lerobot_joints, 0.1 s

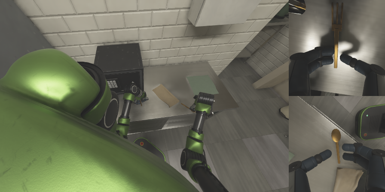R joints -19 15 100 -13 -78 -160, 585 -77 952, -2 0 -100, -100 4 2, 22, tips 0 -20 130, 12 19 131, -12 19 130. L joints 27 -15 124 34 -91 120, 379 305 900, -2 2 -100, 77 -63 -3, 11, tips 0 15 129, 12 -13 131, -12 -14 131. Torso joints 680. Camera 87 41 1670, 41 31 -86, 61 -80 0
{"right_j1.pos": -18.5, "right_j2.pos": 14.9, "right_j3.pos": 99.6, "right_j4.pos": -13.2, "right_j5.pos": -77.6, "right_j6.pos": -160.5, "right_grip.pos": 17, "right_thumb_x.pos": 0.0, "right_thumb_y.pos": -19.7, "right_thumb_z.pos": 129.5, "right_index_x.pos": 11.5, "right_index_y.pos": 19.0, "right_index_z.pos": 130.5, "right_middle_x.pos": -11.5, "right_middle_y.pos": 19.0, "right_middle_z.pos": 130.3, "left_j1.pos": 26.7, "left_j2.pos": -14.7, "left_j3.pos": 123.8, "left_j4.pos": 34.4, "left_j5.pos": -90.9, "left_j6.pos": 120.4, "left_grip.pos": 9, "left_thumb_x.pos": 0.0, "left_thumb_y.pos": 15.0, "left_thumb_z.pos": 128.7, "left_index_x.pos": 11.5, "left_index_y.pos": -13.2, "left_index_z.pos": 130.8, "left_middle_x.pos": -11.5, "left_middle_y.pos": -13.9, "left_middle_z.pos": 130.5, "t1.pos": 680.3}

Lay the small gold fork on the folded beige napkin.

{"right_j1.pos": -18.6, "right_j2.pos": 15.0, "right_j3.pos": 99.7, "right_j4.pos": -13.3, "right_j5.pos": -77.6, "right_j6.pos": -160.5, "right_grip.pos": 18, "right_thumb_x.pos": 0.0, "right_thumb_y.pos": -19.9, "right_thumb_z.pos": 129.6, "right_index_x.pos": 11.5, "right_index_y.pos": 19.3, "right_index_z.pos": 130.4, "right_middle_x.pos": -11.5, "right_middle_y.pos": 19.3, "right_middle_z.pos": 130.4, "left_j1.pos": 26.7, "left_j2.pos": -14.7, "left_j3.pos": 123.5, "left_j4.pos": 34.2, "left_j5.pos": -90.9, "left_j6.pos": 120.3, "left_grip.pos": 3, "left_thumb_x.pos": 0.0, "left_thumb_y.pos": 11.8, "left_thumb_z.pos": 129.7, "left_index_x.pos": 11.5, "left_index_y.pos": -8.2, "left_index_z.pos": 130.8, "left_middle_x.pos": -11.5, "left_middle_y.pos": -8.9, "left_middle_z.pos": 130.5, "t1.pos": 680.1}
